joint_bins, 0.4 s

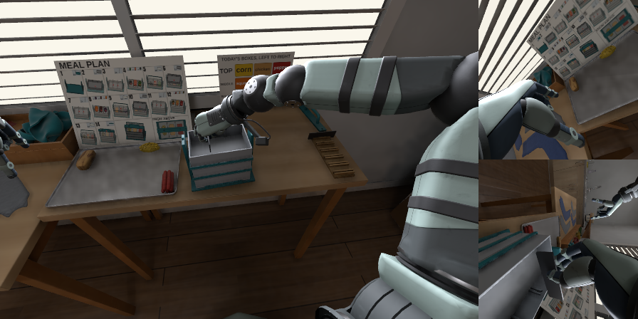R joints 144 35 42 105 13 -20 -104, 549 -87 172, 56 4 -83, 0 100 4, 0, tips 12 33 104, 20 45 105, 5 43 105, -8 37 47. L joints 167 20 9 97 28 -30 -20, 542 296 231, -1 1 -100, -100 -10 1, 54, tips 12 6 104, 13 -83 106, 5 -36 62, -8 -34 55. Torso joints 639. Base. Head -20 46. Camera 130 -27 513, 65 -23 -72, -33 -94 0

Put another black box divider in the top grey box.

125 127 128 126 129 123 134 0 128 128 128 128 128 128 128 128 128 128 128 128 128 128 128 128 128 128 128 170 128 128 128 128 128 128 128 128 128 128 128 128 128 128 128 128 128 128
